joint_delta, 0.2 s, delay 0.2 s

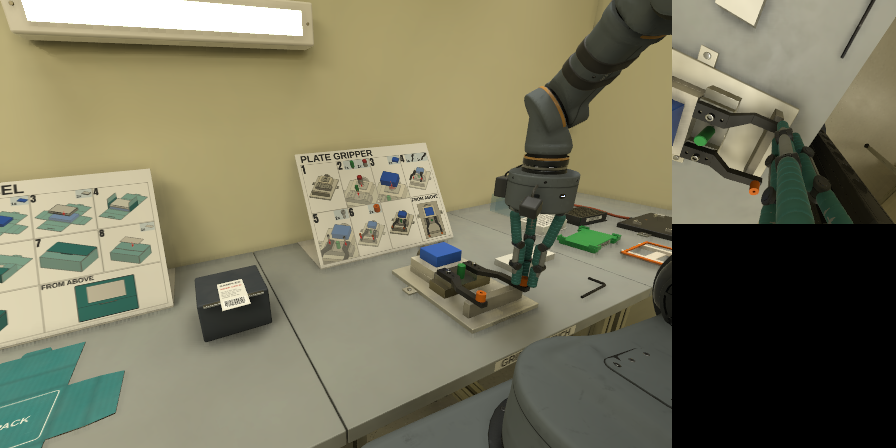R joints 93 -71 15 114 -16 60 -21, 338 -274 916, 0 0 -100, -30 -95 0, 14. Torso joints 683. Base. Camera -21 238 1222, 88 -34 -34, -38 -93 -4

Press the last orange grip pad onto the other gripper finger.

R499501519506508475508493 T499 B500500500
